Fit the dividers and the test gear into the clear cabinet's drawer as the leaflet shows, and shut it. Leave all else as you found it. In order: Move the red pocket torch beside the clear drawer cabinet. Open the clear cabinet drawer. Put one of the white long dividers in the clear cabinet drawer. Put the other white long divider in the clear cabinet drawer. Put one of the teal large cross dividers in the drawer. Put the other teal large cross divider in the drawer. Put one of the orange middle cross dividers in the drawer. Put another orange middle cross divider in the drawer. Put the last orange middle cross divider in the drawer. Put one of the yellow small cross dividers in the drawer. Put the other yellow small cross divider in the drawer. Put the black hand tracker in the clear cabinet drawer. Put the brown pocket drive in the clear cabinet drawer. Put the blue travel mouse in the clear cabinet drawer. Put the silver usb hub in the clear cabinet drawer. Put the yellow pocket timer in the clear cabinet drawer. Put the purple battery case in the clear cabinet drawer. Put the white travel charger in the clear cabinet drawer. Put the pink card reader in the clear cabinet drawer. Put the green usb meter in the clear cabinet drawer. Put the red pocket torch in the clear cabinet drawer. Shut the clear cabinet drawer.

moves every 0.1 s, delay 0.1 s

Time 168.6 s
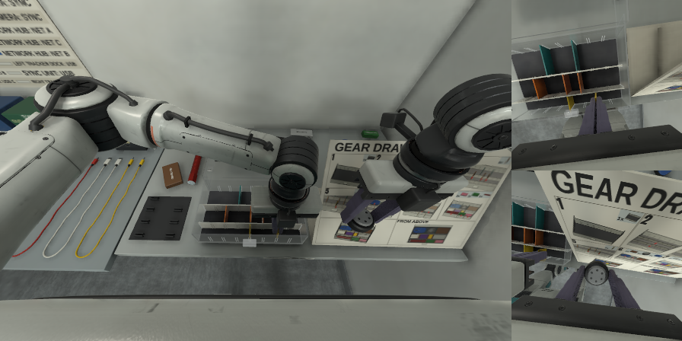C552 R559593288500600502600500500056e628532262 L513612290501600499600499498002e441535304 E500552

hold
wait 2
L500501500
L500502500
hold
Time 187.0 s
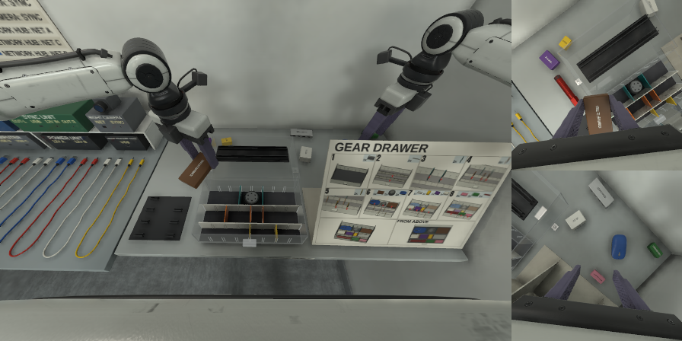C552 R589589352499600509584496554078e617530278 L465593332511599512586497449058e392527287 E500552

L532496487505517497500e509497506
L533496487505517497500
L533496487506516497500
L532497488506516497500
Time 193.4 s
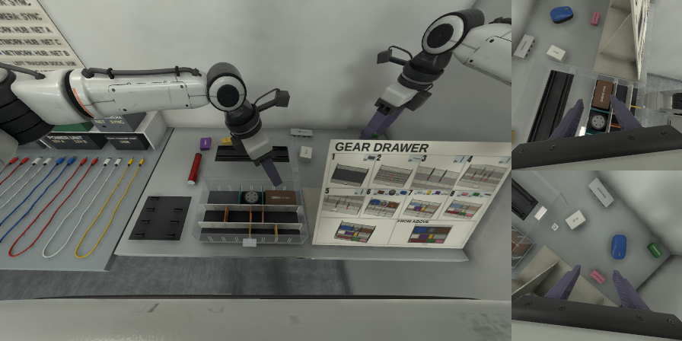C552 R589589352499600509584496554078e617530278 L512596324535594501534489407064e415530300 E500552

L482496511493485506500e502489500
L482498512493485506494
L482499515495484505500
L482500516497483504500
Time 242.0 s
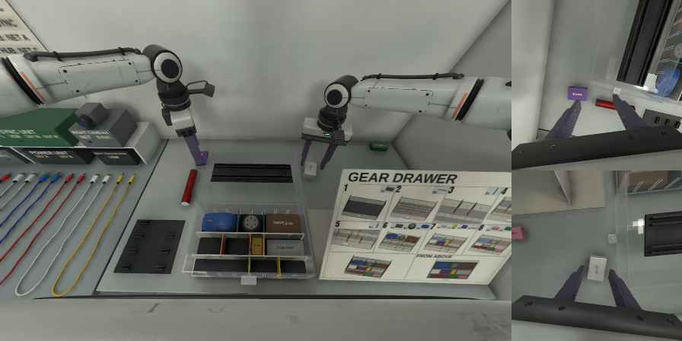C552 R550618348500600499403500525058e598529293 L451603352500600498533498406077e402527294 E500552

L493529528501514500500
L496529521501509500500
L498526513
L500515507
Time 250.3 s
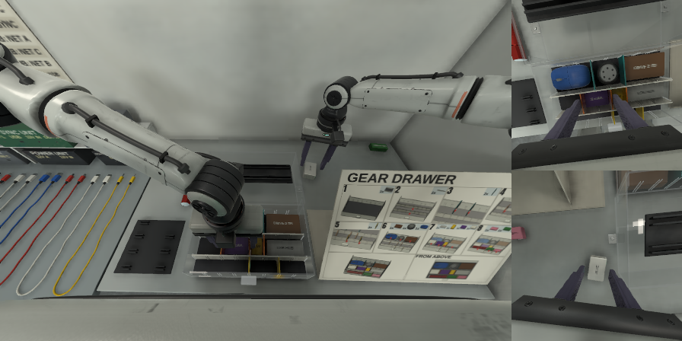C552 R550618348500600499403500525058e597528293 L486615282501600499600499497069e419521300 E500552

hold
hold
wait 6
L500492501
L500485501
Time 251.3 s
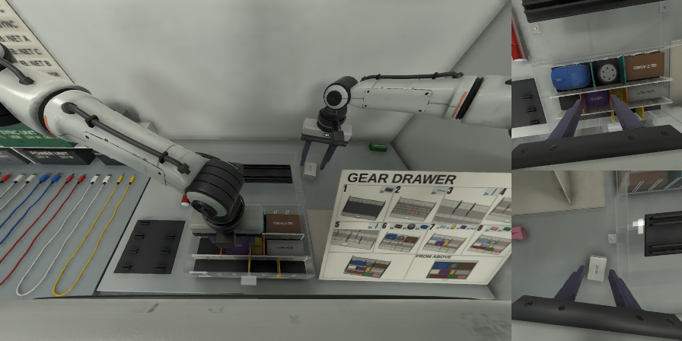C552 R550618348500600499403500525058e597528293 L486615282501600499600499497068e419521300 E500552

L499482501
L499482502500501500493
L494482506500507500500
L489482511500514500500
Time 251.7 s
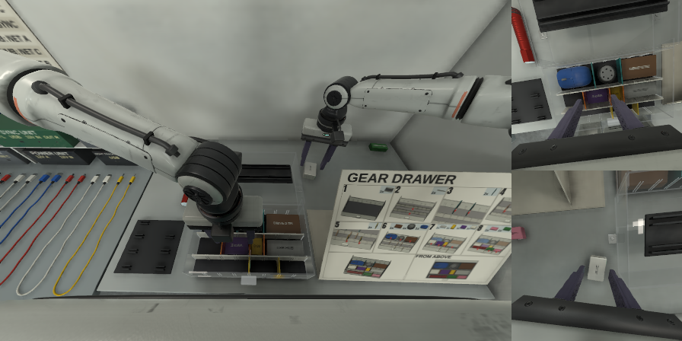C552 R550618348500600499403500525058e597528293 L486607283502600499600498495068e417517299 E500552

L487483513500517500500
L487486513500517501500
L488490513500517501493
L489494513500517501500
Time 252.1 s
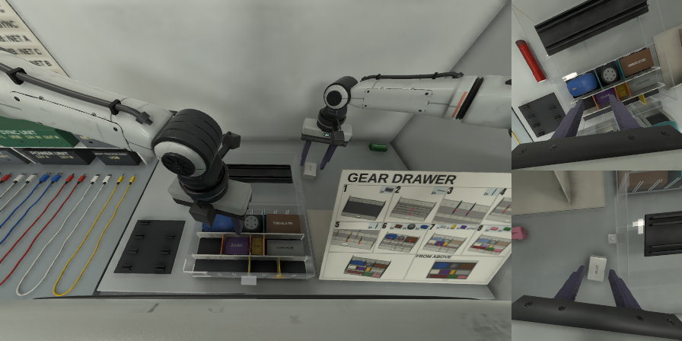C552 R550618348500600499403500525058e597528293 L480600289501600499595499470054e408514295 E500552

L489498513500517501493e489499494
L490500514500517500500
L491500514500518500495
L491500513501518500500
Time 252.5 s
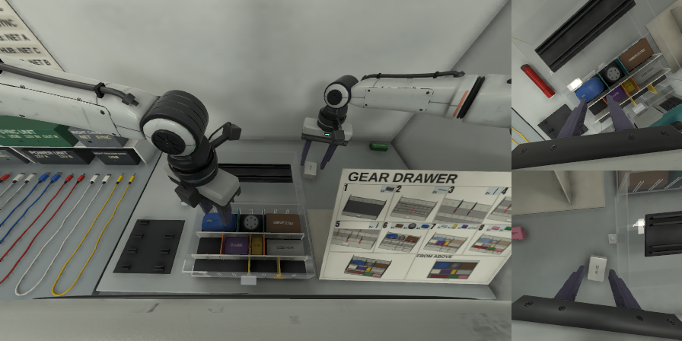C552 R550618348500600499403500525058e597528293 L476598295501600498584499446042e403514292 E500552

L490500513501517500500
L490500513500517500500
L490500513500518500500
L489500513500518500500
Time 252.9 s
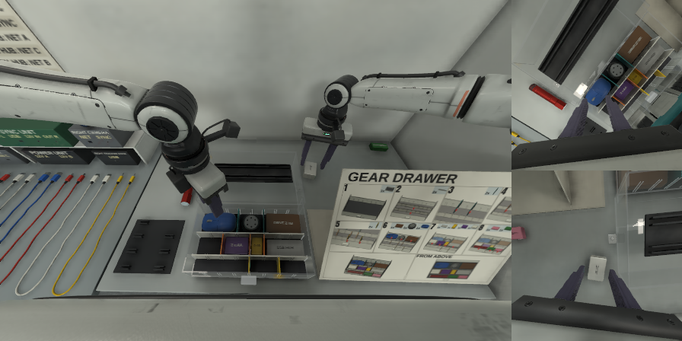C552 R550618348500600499403500525058e597528293 L472598300501600498567498425042e399516290 E500552

L489500513500517501500
L490500513501517501500e495499497
L491500513501517500500
L490500514500517500500
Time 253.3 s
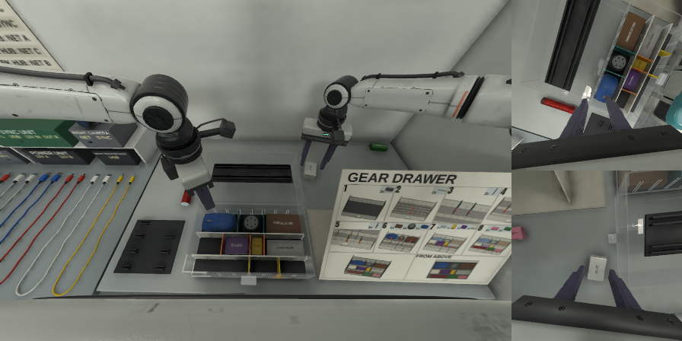C552 R550618348500600499403500525058e597528293 L468599306500600499544499410042e395518288 E500552

L489501514500518500500
L490501514500518500500
L490500513500517500500
L490500513501517500500
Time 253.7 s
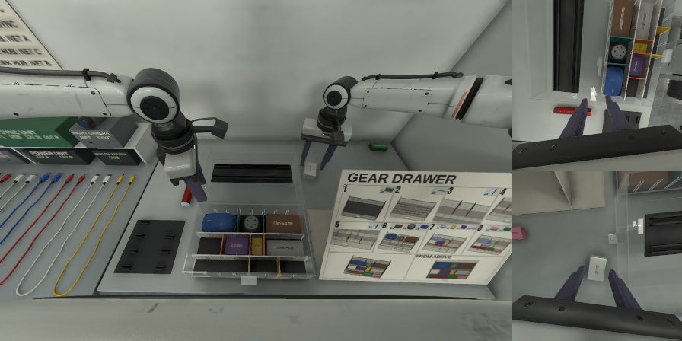C552 R550618348500600499403500525058e597528293 L464599311500600498522499402042e393520287 E500552

L490500514501517500500
L490500513500518500500
L490500513500518500500e498499498
L490500513500517500500
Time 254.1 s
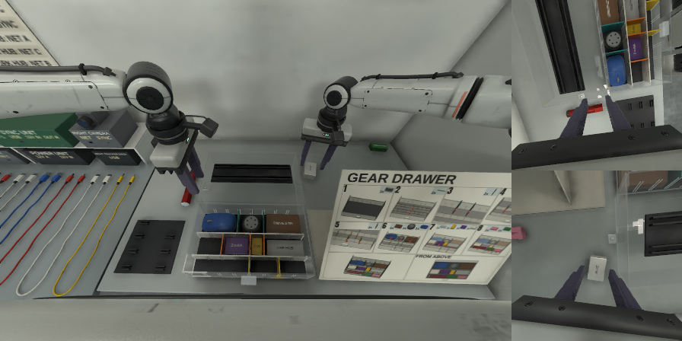C552 R550618348500600499403500525058e597528293 L459599317500600499491499400042e391521285 E500552

L490500513501517500500
L490500513501517500500
L490500513500517501500
L490500513500518501500
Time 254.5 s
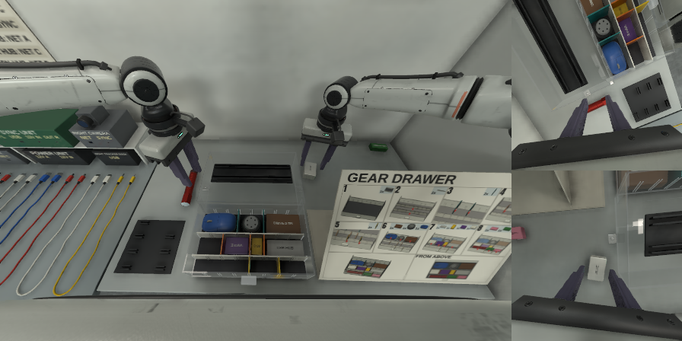C552 R550618348500600499403500525058e597528293 L455599323499600499466499406042e389522285 E500552

L490500513500518500500
L490499514501517500500
L490500513501517500500
L490500513500517500500
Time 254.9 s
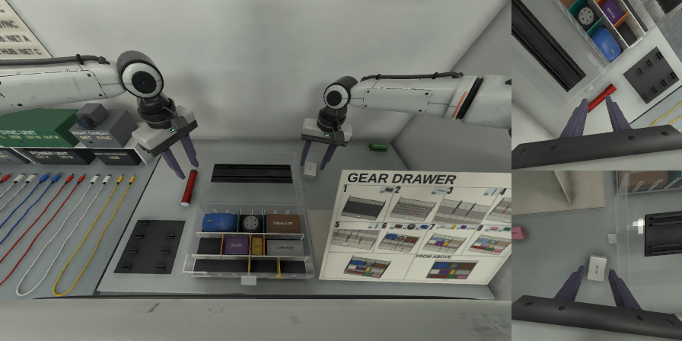C552 R550618348500600499403500525058e597528293 L450599329499600500442499419042e389523285 E500552

L491501513500517500500
L492503512500518500500e502500501
L493505511500518500500
L495507510501518500500
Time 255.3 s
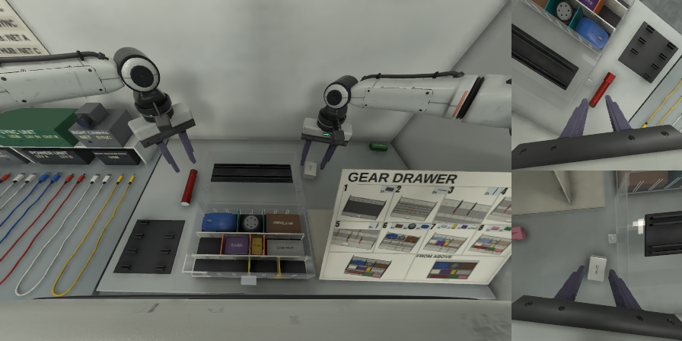C552 R550618348500600499403500525058e597528293 L446599334499600499422499438042e389523285 E500552

L496509509501518500500
L497510508500518500500
L497510508500518500500
L497511508501518500500
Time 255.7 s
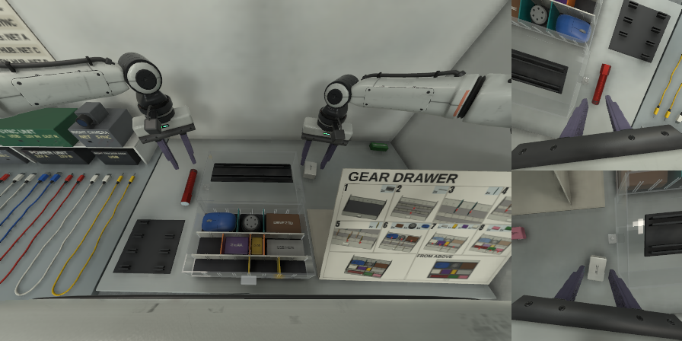C552 R550617348500600499403500525058e597528293 L444603337499600500408499462042e390525286 E500552

L497512507501518500500
L498513506500517500500e503503503
L499515505500514500500
L499518503500510500500
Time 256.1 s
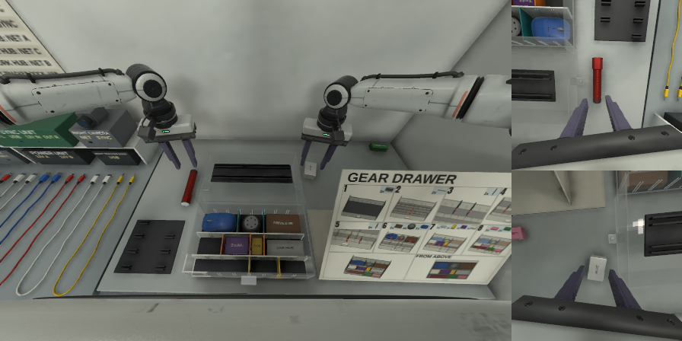C552 R550618348500600499403500525058e597529293 L443610340499600500401499487042e392529287 E500552

L499520501500509500500
L499519501501508500500
L500512501501505500500
hold
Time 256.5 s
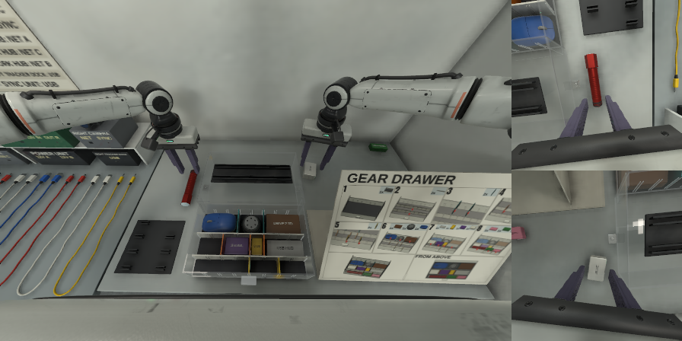C552 R550619348500600499403500525058e597528293 L443618341499600501400499500042e393533288 E500552

hold
hold
hold
R499508500
R499516500
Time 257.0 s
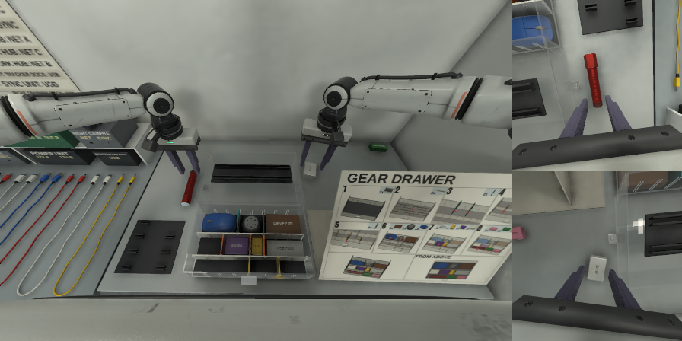C552 R550619348500600499403500526058e597528293 L443618341499600501400499501042e393533288 E500552

R500516500
R500511500
hold
R500502500
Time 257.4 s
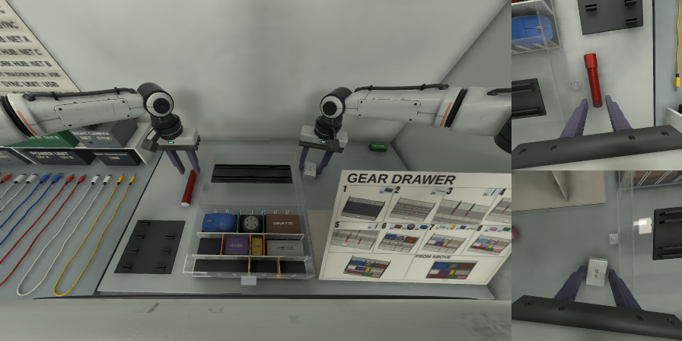C552 R550625348500600498403500525058e596532294 L443618341499600501400499501042e393533288 E500552

R500500500
hold
hold
R500500500500500500493
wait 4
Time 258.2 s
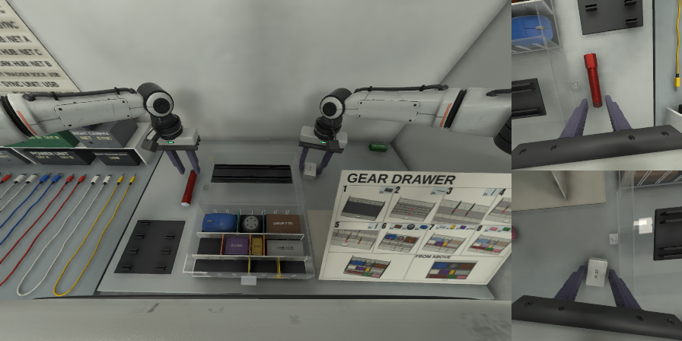C552 R550625348500600499403500525057e596532294 L443618341499600501400499501042e393533288 E500552

R500500500500500500493
hold
R500500500500500500493
hold
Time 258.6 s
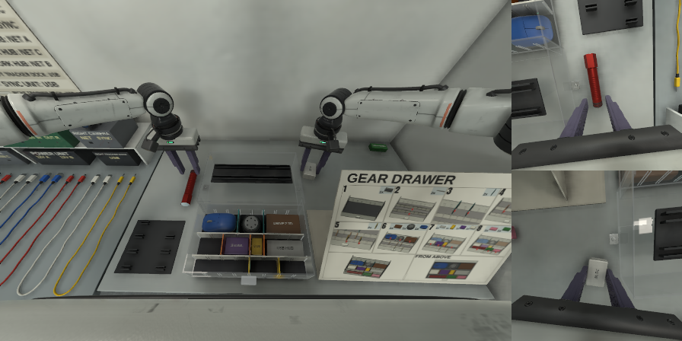C552 R550625348500600499403500525044e596532294 L443618341499600501400499501042e393533288 E500552

hold
hold
R500500500500500500493
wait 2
R500485500
R499470500
R498463499500504500500
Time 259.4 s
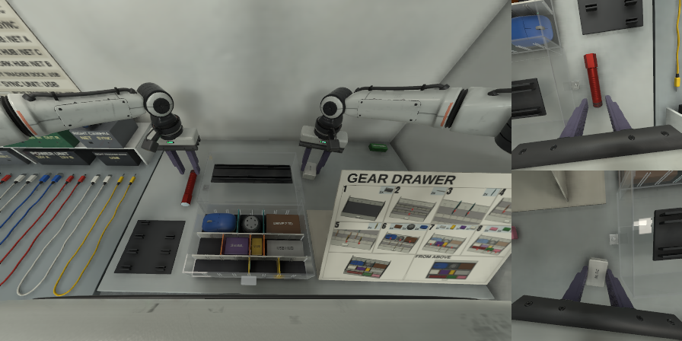C552 R550623348500600499403500525042e597531294 L443618341499600501400499501042e393533288 E500552

R498464497499507500500
R496466495499508500500
R492470493500509500500
R486476489500510500500e497484498
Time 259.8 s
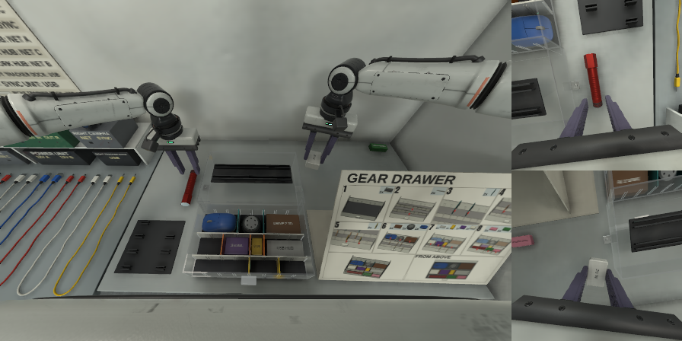C552 R548607347499600498406500534042e599524292 L443618341499600501400499501042e393533288 E500552

R481482486499512500500 Le500499500
R477487483499513500500
R474490482500514500500
R472493480500514500500 L500501499
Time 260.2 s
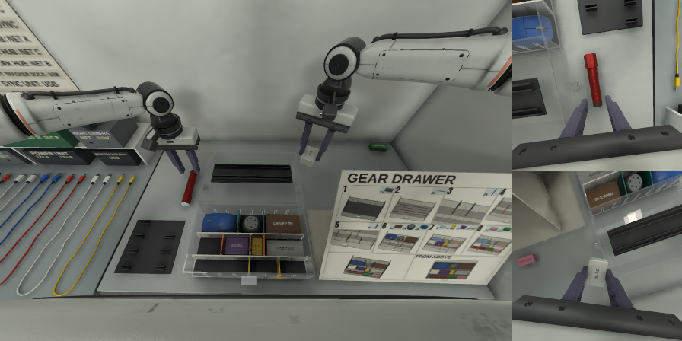C552 R541598341499600499413500550042e597517292 L443618341499600501400499501042e393533288 E500552

R471492480500513500500
R470495478500514500500
R468498476500516500500
R467500475499517501500
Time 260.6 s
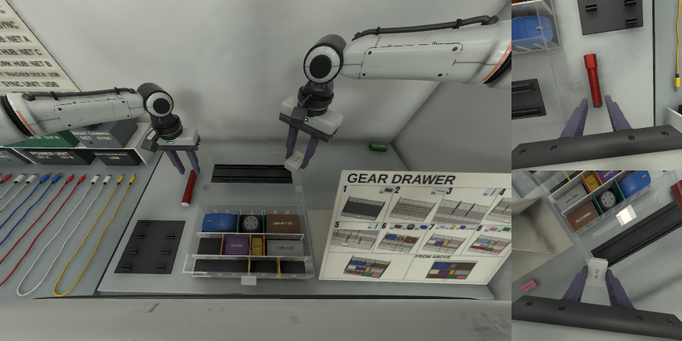C552 R528595332499600499426500567042e592514294 L443618341499600501400499501042e393533288 E500552

R467500475499517501500e479492505
R467500475500516500500
R467501474500516500500
R466501473500516501500
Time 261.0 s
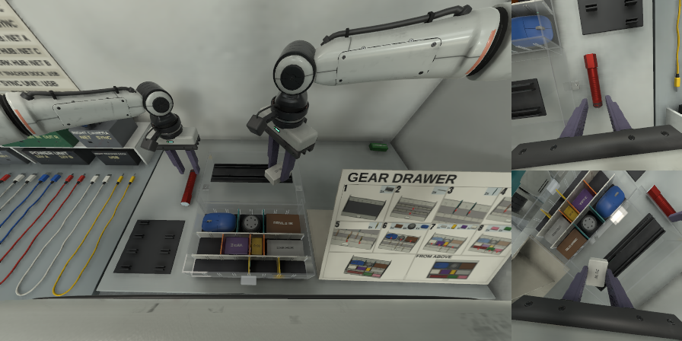C552 R515595322499600499443500582042e582510296 L443618341499600501400499501042e392533288 E500552

R466501474500516501500e472493504
R466501474499517500500
R465501475499517500500
R465500475500516501500e467493500
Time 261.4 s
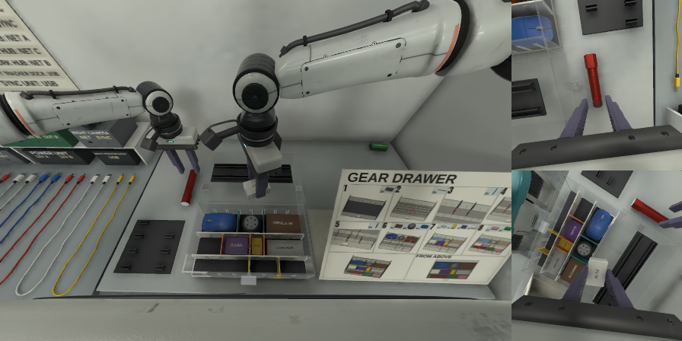C552 R498595309499600500468500595042e570508298 L443617341499600501400499501042e392533288 E500552

R466500474500516501500
R468502474500517500500
R469505474500516500500
R472509474500509501500
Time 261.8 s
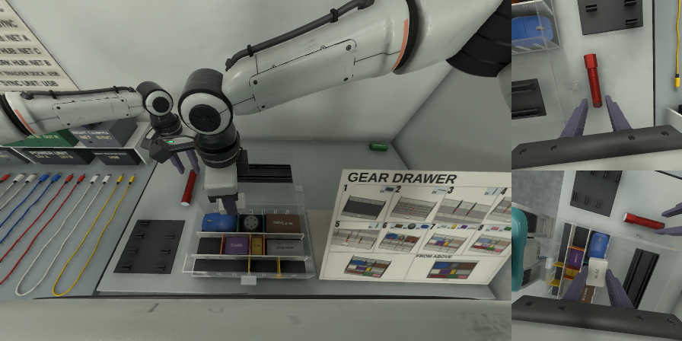C552 R483596298499600500494500600042e555505298 L443618341499600501400499501042e392533288 E500552

R475512475e472503496
R478515476
R482517478
R488516484
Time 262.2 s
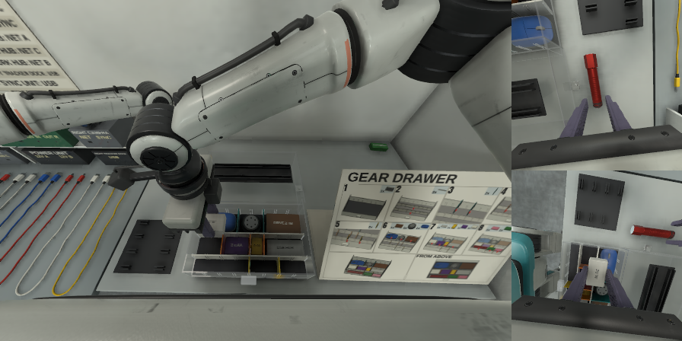C552 R472601287498600501502499600042e541506296 L443617341499600501400499501042e392533288 E500552

R493514491
R496512495
R498511497
R499507498
